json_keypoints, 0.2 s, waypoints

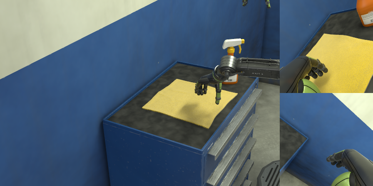R 356 59 336, 0 0 -100, 100 0 0, 96, tips 15 -12 123, 21 106 124, 4 106 125, -13 107 122, -28 104 102. L 375 546 67, 4 -2 -100, -88 47 -5, 74, tips 15 -3 125, 21 -93 126, 4 -92 125, -12 -94 122, -27 -93 107. Camera -159 1861 867, 49 -72 -48, -84 -54 -6
{"right": {"points": [356.3, 59.1, 456.5, 298.1, 59.0, 336.5, 414.1, 59.0, 336.4], "thumb": [14.9, -12.0, 123.1], "index": [21.1, 105.6, 124.2], "middle": [3.9, 106.3, 125.3], "ring": [-12.6, 106.7, 121.6], "little": [-28.2, 104.3, 102.2]}, "left": {"points": [369.2, 548.7, 187.2, 333.1, 568.5, 65.0, 415.9, 524.0, 69.6], "thumb": [15.1, -3.4, 125.1], "index": [20.9, -92.7, 125.5], "middle": [3.9, -92.5, 125.2], "ring": [-12.4, -94.0, 121.5], "little": [-27.3, -92.5, 107.5]}}

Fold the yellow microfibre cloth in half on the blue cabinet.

{"right": {"points": [356.5, 58.9, 456.4, 298.4, 59.0, 336.5, 414.4, 58.9, 336.4]}, "left": {"points": [333.1, 635.9, 189.1, 307.0, 651.7, 67.1, 371.8, 612.6, 71.7], "thumb": [15.0, -11.9, 124.5], "index": [20.9, -83.7, 125.5], "middle": [3.9, -83.9, 125.3], "ring": [-12.4, -83.5, 121.6], "little": [-27.7, -85.3, 109.0]}}
